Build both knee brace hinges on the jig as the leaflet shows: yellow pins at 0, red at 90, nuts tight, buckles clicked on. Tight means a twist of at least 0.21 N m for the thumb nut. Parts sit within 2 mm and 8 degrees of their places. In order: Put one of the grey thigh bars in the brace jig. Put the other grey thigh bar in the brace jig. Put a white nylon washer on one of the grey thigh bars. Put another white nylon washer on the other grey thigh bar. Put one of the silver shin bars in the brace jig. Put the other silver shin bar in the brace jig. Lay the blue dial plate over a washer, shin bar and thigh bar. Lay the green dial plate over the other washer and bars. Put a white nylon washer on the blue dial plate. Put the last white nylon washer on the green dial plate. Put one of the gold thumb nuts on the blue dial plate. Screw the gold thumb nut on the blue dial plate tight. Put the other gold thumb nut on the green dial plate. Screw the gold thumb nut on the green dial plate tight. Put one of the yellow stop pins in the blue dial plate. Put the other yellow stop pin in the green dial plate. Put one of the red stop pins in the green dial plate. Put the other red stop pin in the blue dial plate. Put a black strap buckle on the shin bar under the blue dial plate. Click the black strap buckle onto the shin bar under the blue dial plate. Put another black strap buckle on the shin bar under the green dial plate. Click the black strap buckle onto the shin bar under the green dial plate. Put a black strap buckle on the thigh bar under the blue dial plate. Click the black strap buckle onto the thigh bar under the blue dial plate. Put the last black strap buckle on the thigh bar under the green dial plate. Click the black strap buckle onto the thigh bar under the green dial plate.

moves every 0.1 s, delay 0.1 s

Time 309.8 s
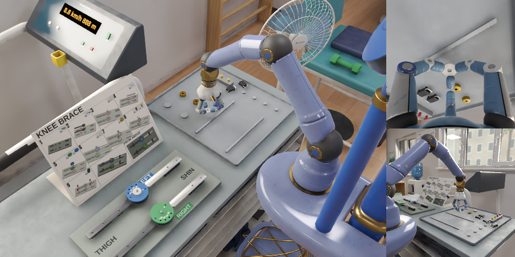C546 R515775540499600500402499520023t500479632i516509632m483509632e563666492

R492492468500502500500
R492493468499502499500i497499499m504495497
R492494468
R492494468499501500500
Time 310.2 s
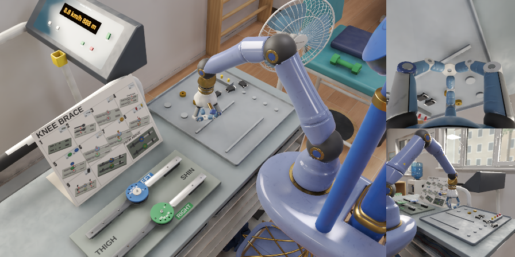C546 R512772526499600500403499523023t500479632i516509632m483509632e563661484

R492494469500502500500t500503498i498499499m503496497
R492493469500502500500m502497498
R492492468500502500500i499499499
R492492468499502500500
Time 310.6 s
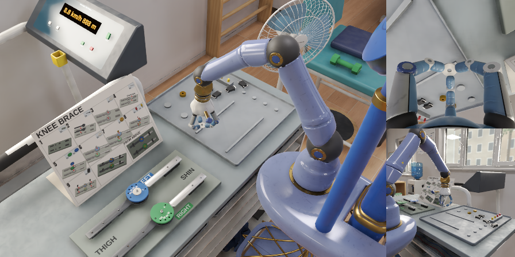C546 R508769512499600500403499526023t500479632i516509632m483509632e564657477

R491493468m503497498
R491496468500501500500
R491497467500501500500
R490497465
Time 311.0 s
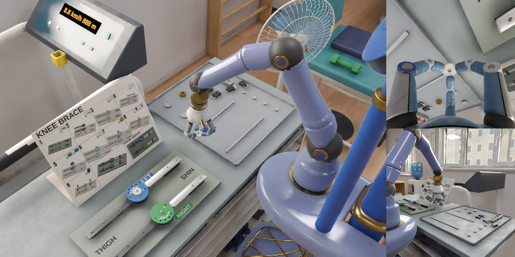C546 R505766498499600500404499528023t500479632i516509632m483509632e564654470

R489498464
R488498464
R488498464499501500500
R488498464
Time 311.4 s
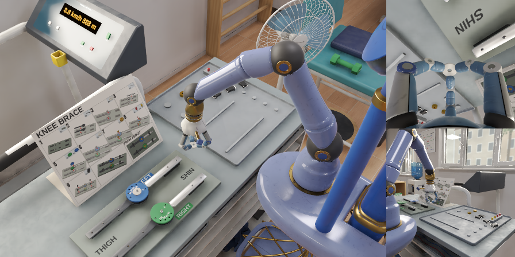C546 R500765482499600500404499528023t500479632i516509632m483509632e563654464

R487498464
R486499464
R486500464
R487501464
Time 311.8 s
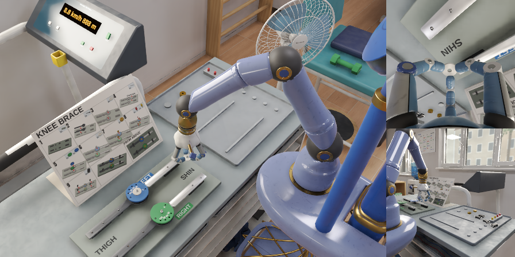C546 R494765466499600500404499529023t500479632i516509632m483509632e560654458

R487501464
R487500464
R487499464
R487499464
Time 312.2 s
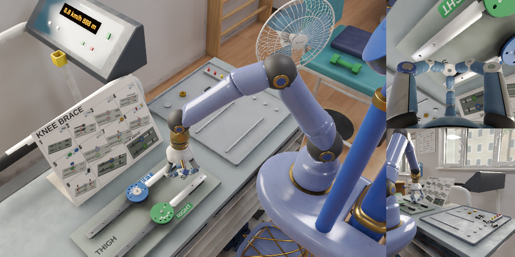C546 R489765450499600500404499529023t500479632i516509632m483509632e556657452

R488500463
R488500463
R488501465
R488502470
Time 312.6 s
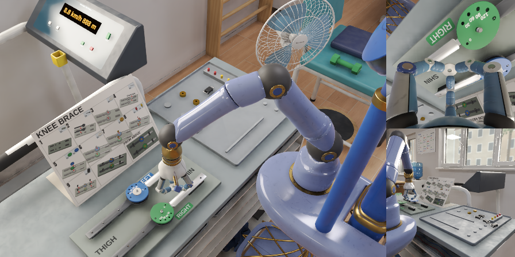C546 R483765434499600500404499529023t500479632i516509632m483509632e552660446

R490502475
R492502481
R494502485
R495503489
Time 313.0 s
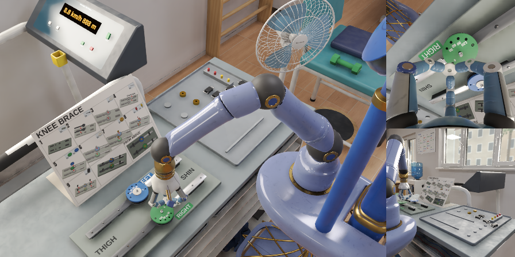C546 R479766423499600500404499529023t500479632i516509632m483509632e548664441

R495503491
R496503492
R497503493
R498502495
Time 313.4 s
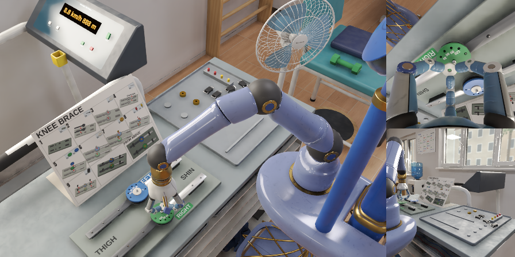C546 R477767418499600500404499529023t500479632i516509632m483509632e546666438

R499501497
R499500498
hold
R500500500
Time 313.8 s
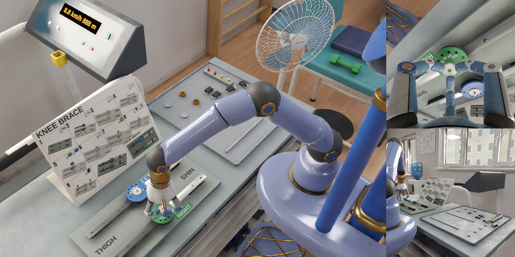C546 R476768416499600500404499529023t500479632i516509632m483509632e545667438

Ri499498499
hold
hold
Ri498499499
R500501501
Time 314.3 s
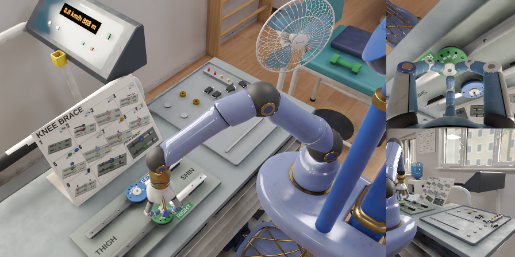C546 R476768416499600499404499529023t500479632i516508632m483509632e545667438

hold
R499501501
R499501500m504496497
R500501500t500504498
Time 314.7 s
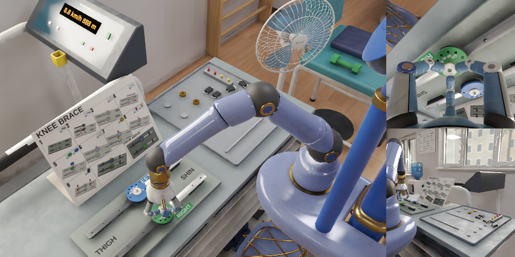C546 R476769417499600499404499529023t500479632i516508632m483509632e544668438

Ri497498498
hold
R500500500
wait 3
R499500500
R498501500
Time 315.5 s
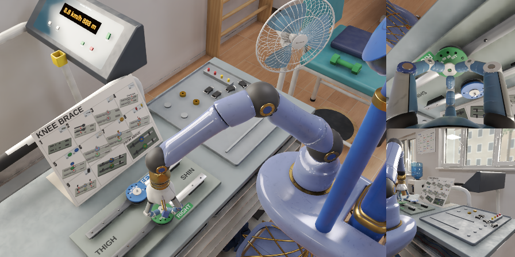C546 R476769417499600499404499529023t500479632i516508632m483509632e544668438

R498501500
R499501500
hold
hold
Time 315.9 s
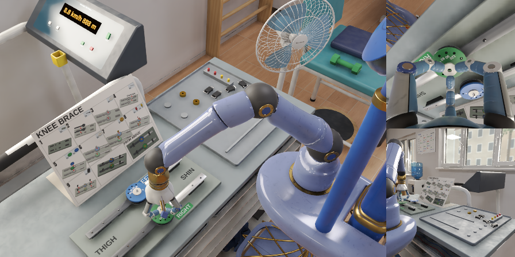C546 R475769417499600499404499529023t500479632i516508632m483509632e544669438

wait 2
R500500501
R500501501
hold
R501501500
R501502500
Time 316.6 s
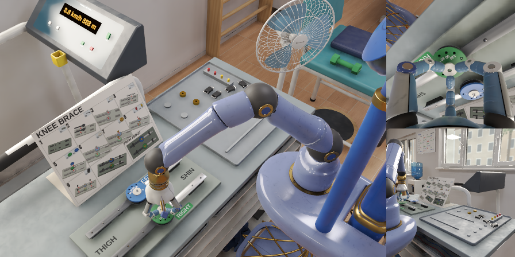C546 R475770417499600499404499529023t500479632i516508632m483509632e544669438

R500502500
R500502500
R500502500
R500502500
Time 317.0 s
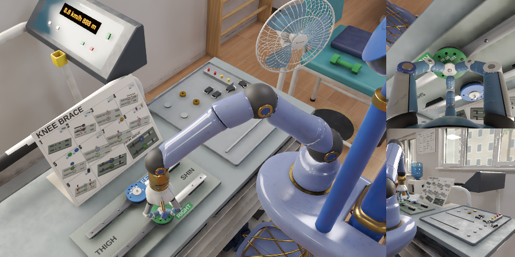C546 R475771417499600499404499529023t500479632i516508632m483509632e543669438

R500502501
R500503500
R500503500
R500500500
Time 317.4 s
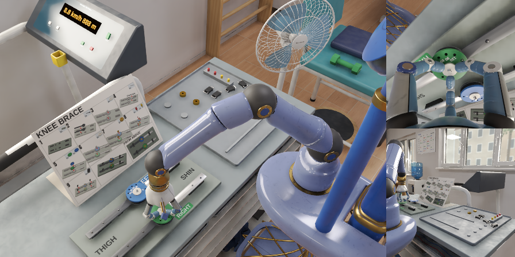C546 R475772417499600499404499529023t500479632i516508632m483509632e543669437

hold
hold
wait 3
Rt500503499
Rt500501500i499499500m502498499
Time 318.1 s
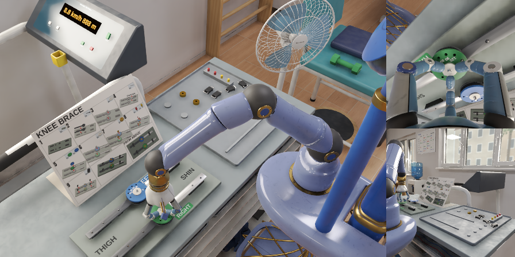C546 R475772417499600499404499529023t500479632i516508632m483509632e543670437

Rt500499500i501500500m500501500
Ri501501500m499501500
Rt500498500i502501500m498501500
Rt500495500i506504500m494503500
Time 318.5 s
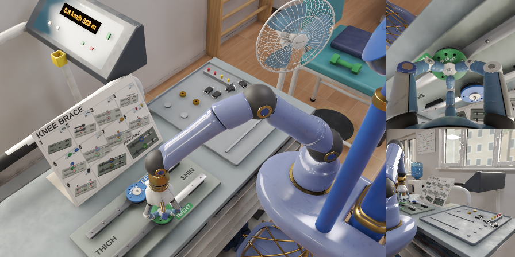C546 R475772417499600499404499529024t500478632i517508632m483510632e543670437

Rt500494500i507505500m493504500
hold
Rt500498500
hold
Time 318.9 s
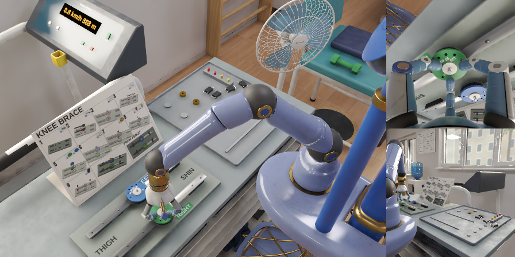C546 R475772417499600499404499529038t500472632i523513632m477513632e543670437

hold
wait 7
R501497500
R501495500
R500493501
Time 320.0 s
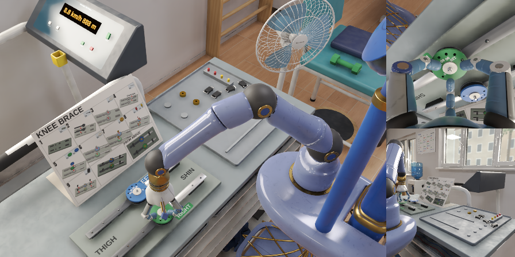C546 R475771417499600499404499529040t500472632i524514632m476514632e543669437

R499490501
R500489500
R501490500
R500492500
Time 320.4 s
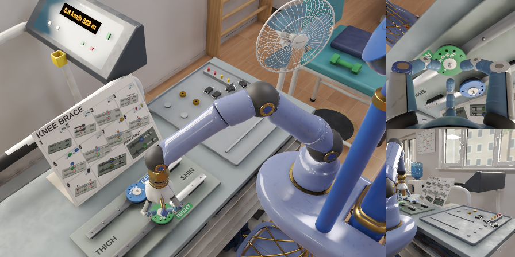C546 R475767417499600499404499529040t500472632i524514632m476514632e544668438

R500494500
hold
hold
hold
R502498507
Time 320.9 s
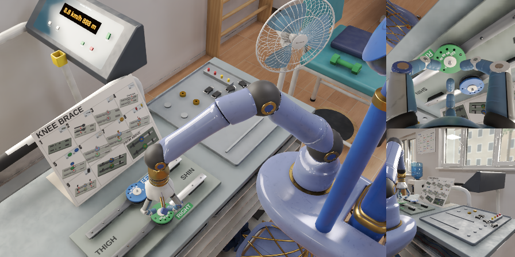C546 R475765417499600499404499529040t500472632i524514632m476514632e545667438

R505496515
R508494524
R510494532
R510495538
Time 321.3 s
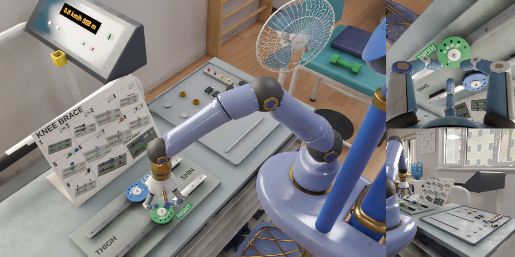C546 R477764423499600499404499529040t500472632i524514632m476514632e547664441

R510496541
R509498542
R509500542
R508501543
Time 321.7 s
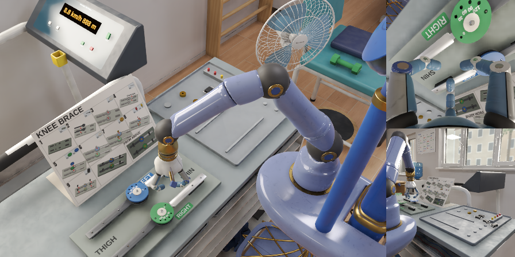C546 R481762440498600499404499529040t500472632i524514632m476514632e552660449

R508501544
R508501544
R508500544
R509500545
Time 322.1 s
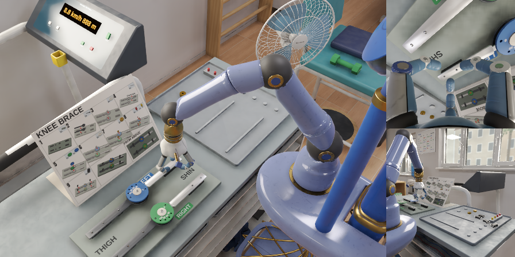C546 R484763459499600499404499529040t500472632i524514632m476514632e554658457

R509501545
R508502544
R508503542
R509502541
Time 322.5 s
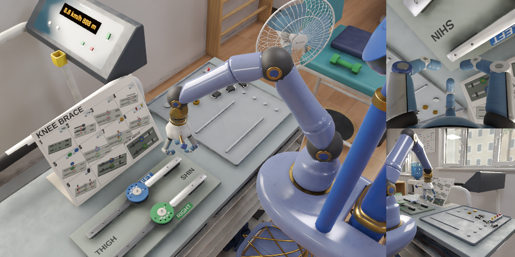C546 R488763479499600499404499529040t500472632i524514632m476514632e556658464

R509501541
R508502542
R508503543
R509502543
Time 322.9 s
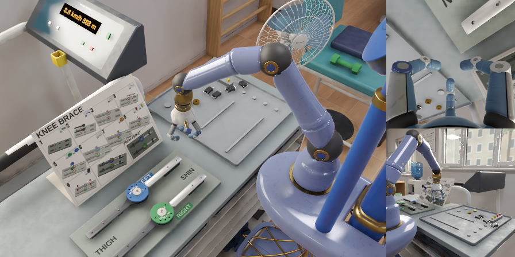C546 R492764497499600499404499529040t500472632i524514632m476514632e557660472

R509502542501500500500
R509501543
R508501543
R508502543
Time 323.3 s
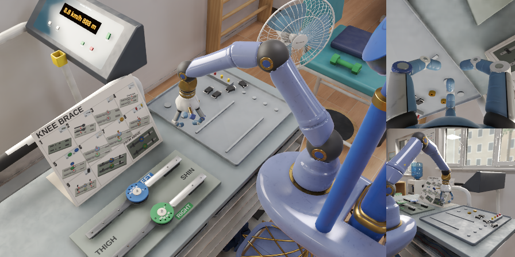C546 R495765516499600499404499529040t500472632i524514632m476514632e557663480

R508502543
R509502543
R509502543
R509502542
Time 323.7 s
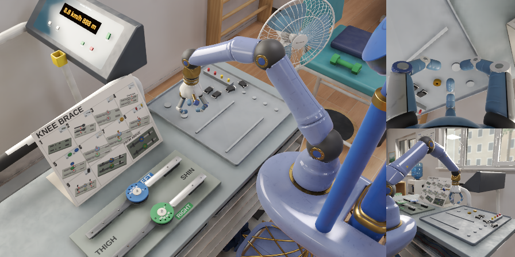C546 R499766535499600499404499529040t500472632i524514632m476514632e557668490

R508503538
R506504532
R505506526
R504508519
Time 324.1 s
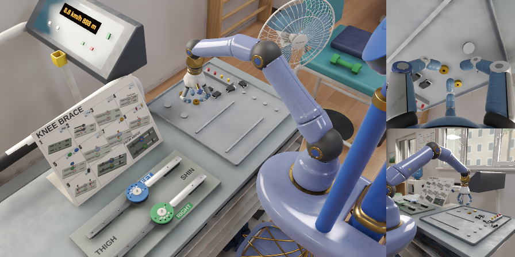C546 R502767552499600499404499529040t500472632i524514632m476514632e557676499

R503509514
R503510510
R503510509
R502509508
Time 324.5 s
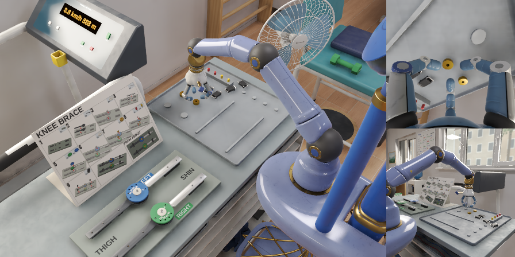C546 R503771559499600500404499529040t500472632i524514632m476514632e557681503

R502508508
R502506506
R501504504
R500502502
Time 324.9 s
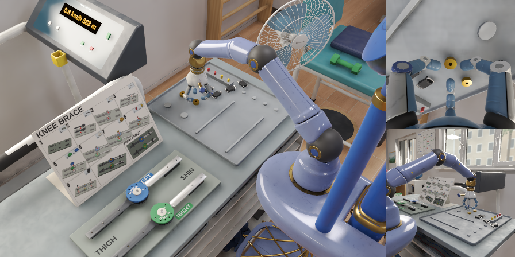C546 R504775562499600500404499529040t500472632i524514632m476514632e556684505

hold
hold
hold
hold
R500501500500501500500i501501500
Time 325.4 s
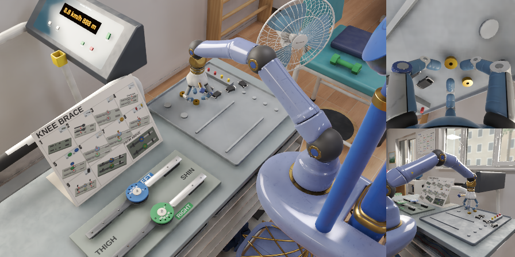C546 R504776562499600500404499529040t500472632i524514632m476514632e556684505

R499503501500504500500
R499505501500506500500
R499506501500506500500
R500506500500506500500
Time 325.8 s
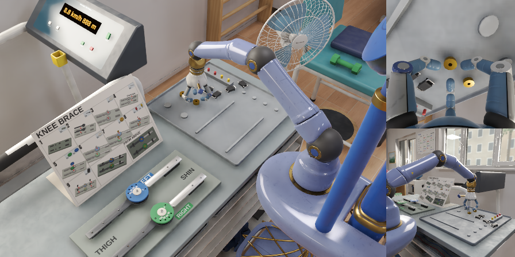C546 R504777563499600500406499535041t500472632i525514633m476514632e556685506

R499505500500506500500
R499505500500505500500
R500505500500503500500
R500506500500502500500
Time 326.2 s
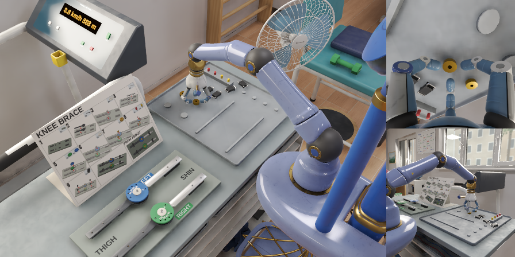C546 R504780563499600500409499542041t500472632i525515633m476514632e555687506

R500506500
R500506500
R500505500
R500505499
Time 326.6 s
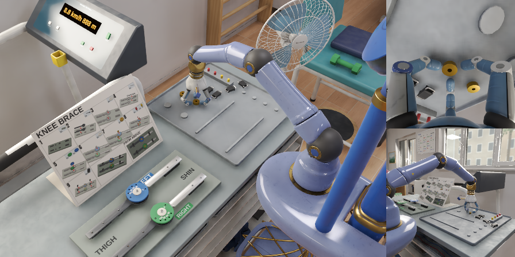C546 R504782563499600500410499543041t500472632i525515633m476514632e554688506

R500504499
R500502500
hold
R500500500
hold
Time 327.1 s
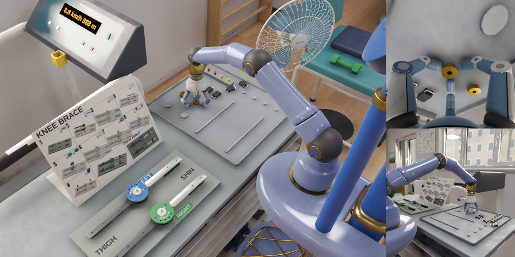C546 R504784563499600500410499543041t500472632i525515633m476514632e554689506

R500500500
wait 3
R501500499t500503500i498499500m502499500
Rt500505500i496498500m504498500
Rt500505500m504498500
Ri496497500m504498500
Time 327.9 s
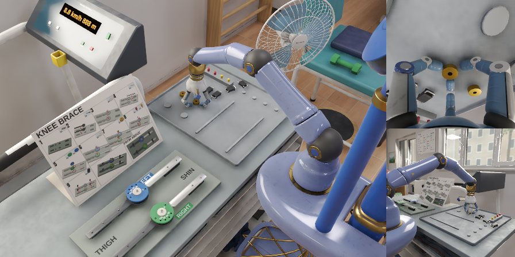C546 R504784562499600500410499543035t500475632i523513633m478512632e554689506

Rt500503500i496497500m504498500
Ri496497500m504498500
Rt500503500i496498500m504498500
Rt500499500i499500500m501500500
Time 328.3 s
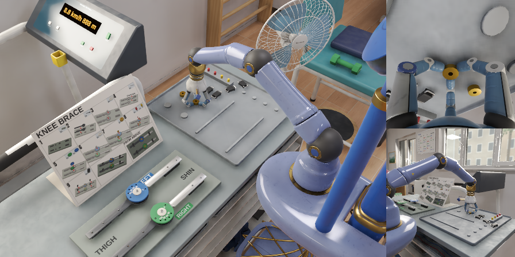C546 R504784562499600500410499543026t500478633i519510633m482510633e554689506

Rt500501499i497499498m503499498
Rt500503497i494497496m505497496
hold
Rt500504498m506497497
hold
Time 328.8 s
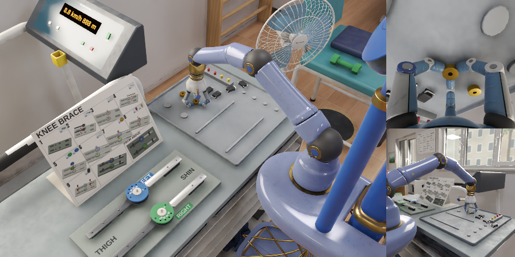C546 R504784562499600500410499543025t500479632i518510632m483510632e554689506

Rm505497498
Rt500503499
hold
hold
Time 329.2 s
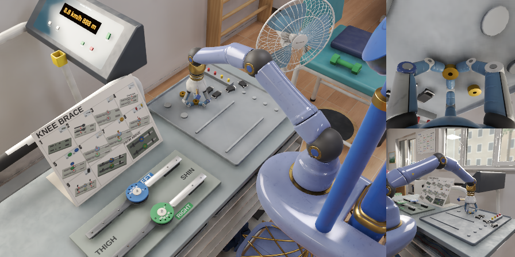C546 R504784562499600500410499543025t500479632i518510632m483510632e554689506

hold
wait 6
R500498500
R500496500
R500495500
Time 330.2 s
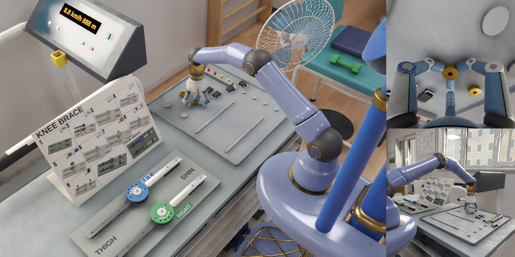C546 R504784562499600500410499543025t500479632i518510632m483510632e554689506

R500494501i495496498
R501492500
R501492499
R501492499
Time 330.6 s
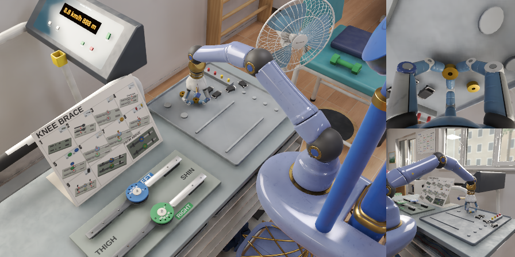C546 R504781563499600500410499543025t500479632i518509632m483510632e554687506

R500493500
R500494500
R500496500
hold
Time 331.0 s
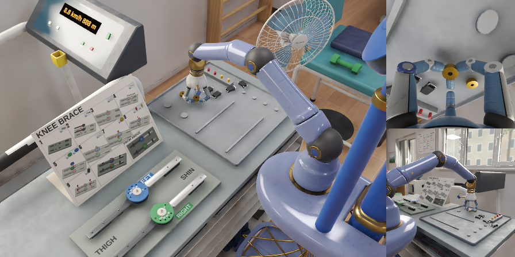C546 R504778562499600500410499543025t500479632i518509633m483510632e555686505

hold
R500499500
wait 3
R500498495
R499497489
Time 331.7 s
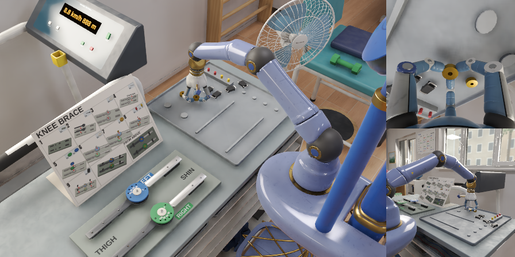C546 R504778562499600500410499543025t500479632i518509633m483510632e555686505

R497495482500499500500
R496494476
R496492469500498500500
R495490465
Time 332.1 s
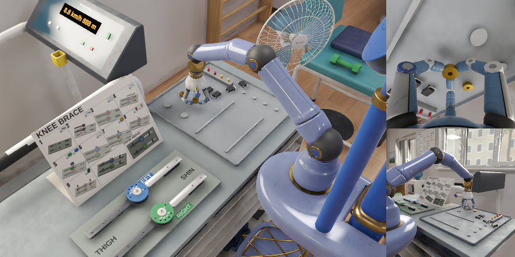C546 R503776555499600500409499542025t500479632i518509633m483510632e555680501

R495490464499498500500
R494491464499498500500
R494490464500498500500
R494489464500498499500
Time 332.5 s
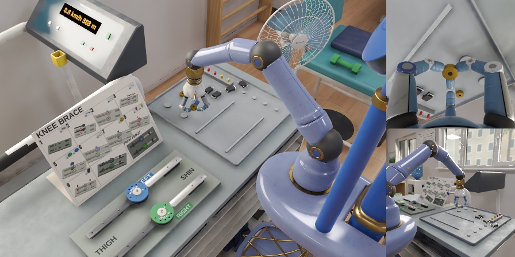C546 R501772540499600500408499540025t500479632i518509633m483510632e556671492

R495489463499497499500
R495490463m505496497
R494490463499498500500
R492490463500498500500
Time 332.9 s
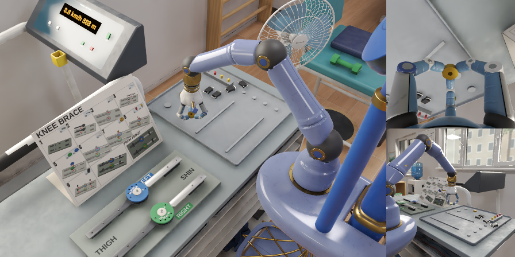C546 R498768523499600500407499537025t500479632i518509633m483509632e557664483

R490492463
R488494462499499500500
R485496463499499500500
R482498463
